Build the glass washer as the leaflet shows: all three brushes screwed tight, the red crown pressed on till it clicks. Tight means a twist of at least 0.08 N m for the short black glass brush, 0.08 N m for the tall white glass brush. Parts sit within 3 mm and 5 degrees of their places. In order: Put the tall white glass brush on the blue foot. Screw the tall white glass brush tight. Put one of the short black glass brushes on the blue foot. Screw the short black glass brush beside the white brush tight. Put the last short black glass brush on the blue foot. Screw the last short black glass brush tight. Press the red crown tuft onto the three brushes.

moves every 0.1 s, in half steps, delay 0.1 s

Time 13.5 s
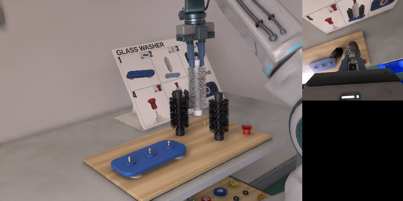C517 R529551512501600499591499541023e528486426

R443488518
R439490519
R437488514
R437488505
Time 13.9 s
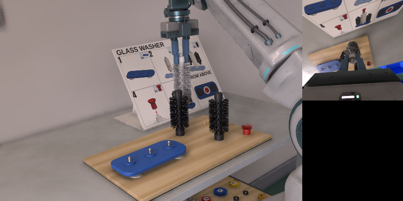C517 R516549516502600499591499541023e526493429

R438488493
R439490484e470506488
R442492473e466494476
R446492463
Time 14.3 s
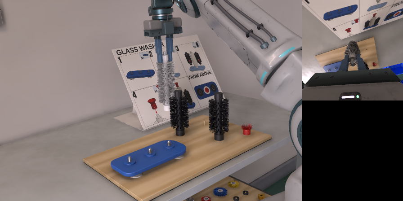C517 R505547514501600499591499541023e522495429

R452490455
R455490452
R459492449
R466492445
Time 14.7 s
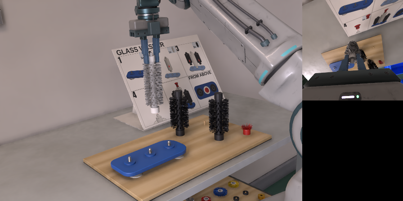C517 R495546504501600499591499541023e516490421

R475492441
R482492436
R487494433
R496494433
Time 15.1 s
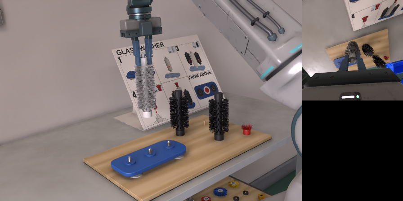C517 R490544492501600499591499541023e513481410

R500494434
R504494434e507462442
R502494435
R500494434
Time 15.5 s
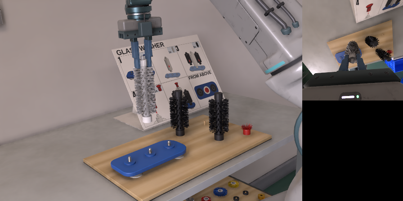C517 R490543476501600499591499541023e515470394

R502496433
R503498431
R502500435
R502502441
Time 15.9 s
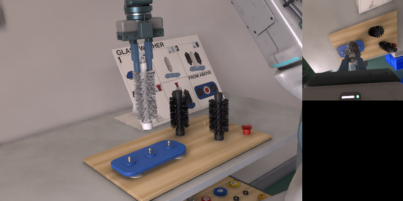C517 R491543462501600499591499541023e520463383

R503508451
R501514458
R501520468
R503522481
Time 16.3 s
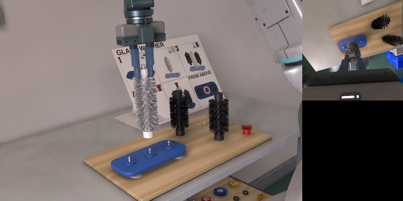C517 R491545454501600499591499541023e523460379

R502522491
R499518498
R500514500
R501508502
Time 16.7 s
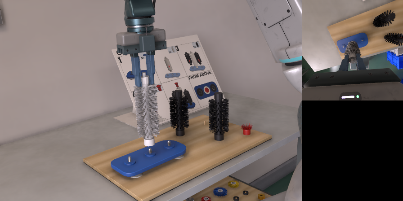C517 R491550452501600499591499541023e523460378

hold
hold
R502500499
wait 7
R498502501
R498506501
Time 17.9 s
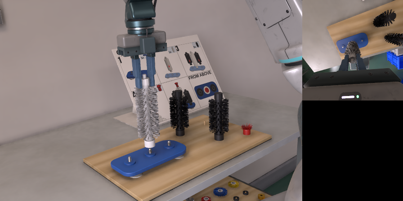C517 R491550452501600499591499541023e523460378

R498508501
R500508500
R502506499
R502504499
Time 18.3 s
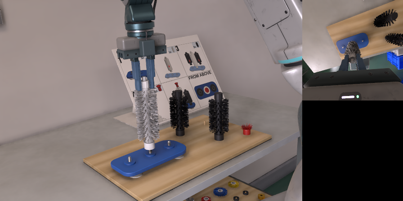C517 R491552452501600499591499541023e522460379

R500502500
R500502500
R501504502
R501504502
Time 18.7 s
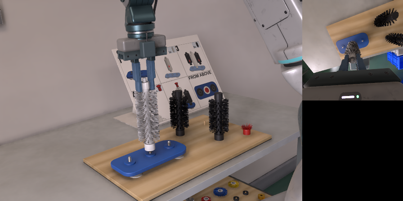C517 R491553452501600499591499541023e522461379

Re493502496
R500502500
R500504500
R500504500502500499500
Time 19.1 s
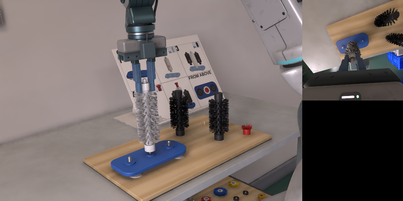C517 R491554452501600499591499541023e521461379

R501504502
hold
R501502502
R501500502
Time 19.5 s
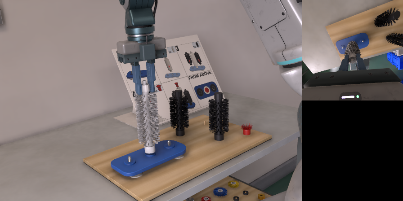C517 R491554452502600499591499541023e521461379

hold
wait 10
R502498501502500499504
hold
hold
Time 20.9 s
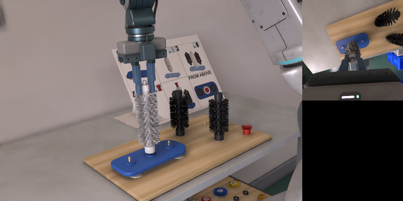C517 R491554452501600499591499541023e521461378

R501498504500500500500
hold
hold
hold
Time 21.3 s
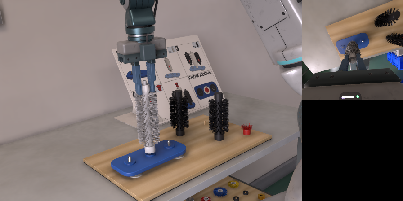C517 R491554452501600499591499541023e521461379

R501500502500504500500
R501500502500516500500
R501500502501526502500
R501500502501532502500
R501498502500534500500
